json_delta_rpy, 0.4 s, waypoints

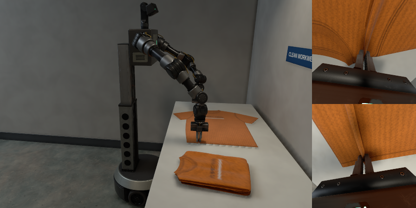R 494 -513 15, 0 0 -100, 100 0 0, 7. L 505 108 14, 1 0 -100, -100 0 -1, 6. Base. Camera 418 -1893 684, -14 94 -30, 99 15 -1

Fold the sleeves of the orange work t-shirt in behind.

{"right": {"position": {"x": 0.2, "y": -0.1, "z": -0.7}, "rotation": {"roll": -0.4, "pitch": 0.3, "yaw": 0.0}, "grip": 0.07}, "left": {"position": {"x": 0.9, "y": 0.7, "z": -0.1}, "rotation": {"roll": 0.3, "pitch": 0.4, "yaw": 0.0}}}
